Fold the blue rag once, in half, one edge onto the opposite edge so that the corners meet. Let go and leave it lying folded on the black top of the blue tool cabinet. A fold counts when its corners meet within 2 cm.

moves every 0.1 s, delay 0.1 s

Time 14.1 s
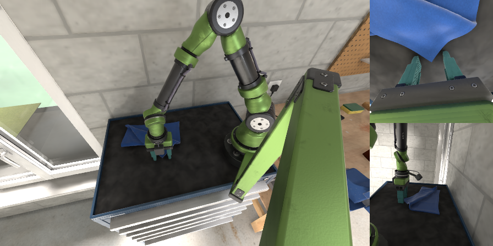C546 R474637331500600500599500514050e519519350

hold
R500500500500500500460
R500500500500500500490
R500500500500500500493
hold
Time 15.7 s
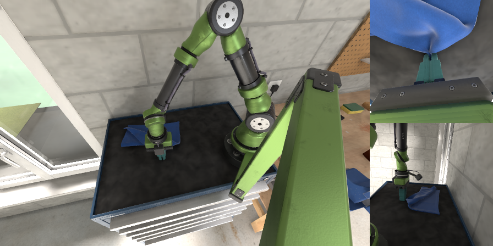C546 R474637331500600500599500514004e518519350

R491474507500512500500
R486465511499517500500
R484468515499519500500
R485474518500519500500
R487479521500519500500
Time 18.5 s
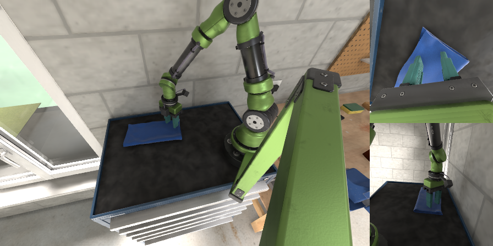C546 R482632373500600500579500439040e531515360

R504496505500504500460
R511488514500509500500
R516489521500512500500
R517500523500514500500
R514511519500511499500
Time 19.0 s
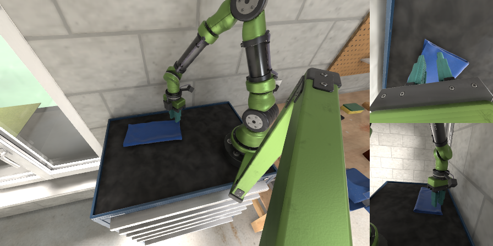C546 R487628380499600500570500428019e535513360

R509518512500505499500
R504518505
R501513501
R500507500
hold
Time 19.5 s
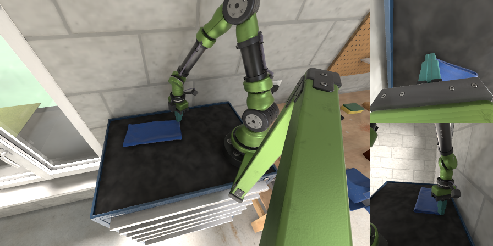C546 R490636384500600500564500423000e532516365

hold
hold
R499488499500501500540
R497474498500502500540
R493462496500506500540
R488456492500511500540
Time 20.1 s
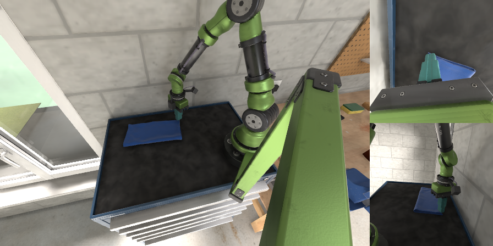C546 R490631384500600500563500422000e535514362

R483452488500516500540
R481453487500518500540
R482460487500517500527
R484470489500515500500
R491484494499509500500
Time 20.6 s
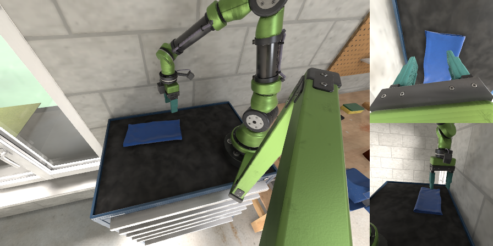C546 R481607378500600500540500408070e543509351

R497495498
hold
hold
hold
hold
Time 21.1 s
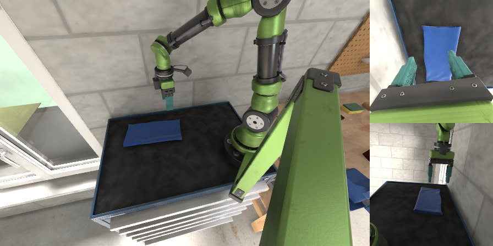C546 R479603376500600500532500405070e543509350

hold
hold
hold
hold
hold
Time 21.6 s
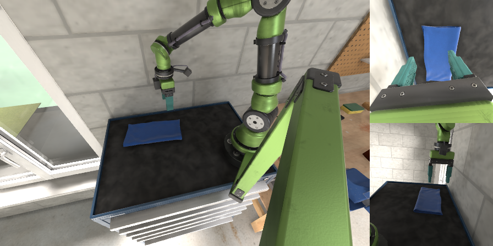C546 R479603376500600500532500405070e543509350

done
